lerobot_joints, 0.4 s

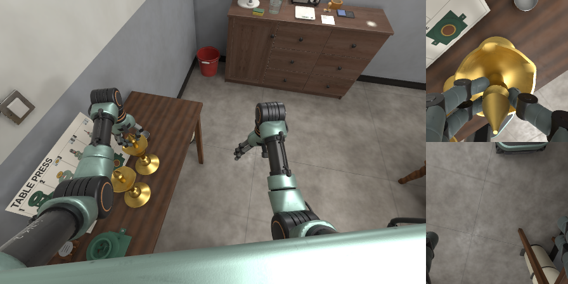R joints 13 -5 94 -5 -107 -90, 483 -207 1017, 0 0 -100, 0 100 0, 126, tips 0 -75 146, 12 74 147, -12 74 147. L joints 35 5 59 4 -94 118, 599 280 1007, 0 0 -100, 50 -87 0, 16, tips 0 18 145, 12 -16 146, -12 -15 146. Torso joints 945. Base. Camera 125 -6 1693, 53 -5 -84, -10 -100 0
{"right_j1.pos": 12.6, "right_j2.pos": -5.3, "right_j3.pos": 94.4, "right_j4.pos": -5.4, "right_j5.pos": -106.9, "right_j6.pos": -90.4, "right_grip.pos": 100, "right_thumb_x.pos": 0.0, "right_thumb_y.pos": -74.9, "right_thumb_z.pos": 145.6, "right_index_x.pos": 11.5, "right_index_y.pos": 73.6, "right_index_z.pos": 146.7, "right_middle_x.pos": -11.5, "right_middle_y.pos": 73.6, "right_middle_z.pos": 146.7, "left_j1.pos": 35.1, "left_j2.pos": 4.7, "left_j3.pos": 59.0, "left_j4.pos": 3.8, "left_j5.pos": -93.8, "left_j6.pos": 117.7, "left_grip.pos": 13, "left_thumb_x.pos": 0.0, "left_thumb_y.pos": 17.9, "left_thumb_z.pos": 144.8, "left_index_x.pos": 11.5, "left_index_y.pos": -16.2, "left_index_z.pos": 146.1, "left_middle_x.pos": -11.5, "left_middle_y.pos": -15.1, "left_middle_z.pos": 146.0, "t1.pos": 945.0, "forward.pos": 0.0, "left.pos": 0.0, "turn_left.pos": 0.0}

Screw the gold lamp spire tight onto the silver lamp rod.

{"right_j1.pos": 12.5, "right_j2.pos": -5.2, "right_j3.pos": 94.5, "right_j4.pos": -5.3, "right_j5.pos": -106.9, "right_j6.pos": -90.4, "right_grip.pos": 100, "right_thumb_x.pos": 0.0, "right_thumb_y.pos": -74.9, "right_thumb_z.pos": 145.6, "right_index_x.pos": 11.5, "right_index_y.pos": 73.6, "right_index_z.pos": 146.8, "right_middle_x.pos": -11.5, "right_middle_y.pos": 73.6, "right_middle_z.pos": 146.8, "left_j1.pos": 34.6, "left_j2.pos": 4.6, "left_j3.pos": 60.0, "left_j4.pos": 3.7, "left_j5.pos": -94.3, "left_j6.pos": 62.9, "left_grip.pos": 1, "left_thumb_x.pos": 0.0, "left_thumb_y.pos": -2.6, "left_thumb_z.pos": 135.3, "left_index_x.pos": 11.5, "left_index_y.pos": 0.3, "left_index_z.pos": 139.7, "left_middle_x.pos": -11.5, "left_middle_y.pos": 0.4, "left_middle_z.pos": 139.5, "t1.pos": 945.1, "forward.pos": 0.0, "left.pos": 0.1, "turn_left.pos": 0.0}
